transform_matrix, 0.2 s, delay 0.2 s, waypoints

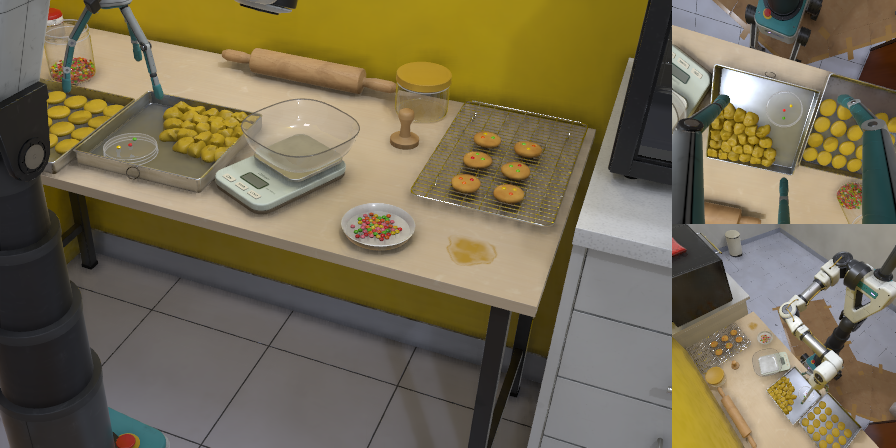R 445 159 911, 0 0 -100, 17 98 0, 175, tips 0 -97 199, 84 48 200, -84 48 200. Base. Camera -647 -821 1608, 73 36 -58, 46 -89 2
matrix: -0.985 0.174 -0.003 0.445 0.174 0.985 -0.001 0.159 0.003 -0.002 -1.000 0.911; gripper: 0.175; thumb: 0.000 -0.097 0.199; index: 0.084 0.048 0.200; middle: -0.084 0.048 0.200
base: 0.000 0.000 0.000

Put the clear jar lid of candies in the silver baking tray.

matrix: -0.983 0.185 -0.004 0.445 0.185 0.983 0.008 0.158 0.005 0.007 -1.000 0.914
